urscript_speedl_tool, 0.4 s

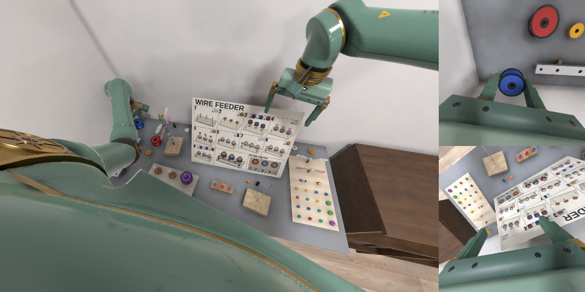R 203 317 314, 0 100 0, -89 0 45, 110. L -418 571 504, -10 99 5, -38 1 -93, 49. Base. Head 27 57. Camera 641, 0 84 54, 100 0 0

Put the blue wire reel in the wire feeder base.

speedl(in_tool([0.000, 0.000, 0.000, 0.00, 0.00, 0.00]), a=5) # right
rq_move(0) # right
speedl(in_tool([0.001, -0.002, -0.236, 0.03, -0.65, 0.13]), a=5) # left
rq_move(165) # left
set_base([0.000, 0.000, 0.000])
set_head([0.00, 0.00])
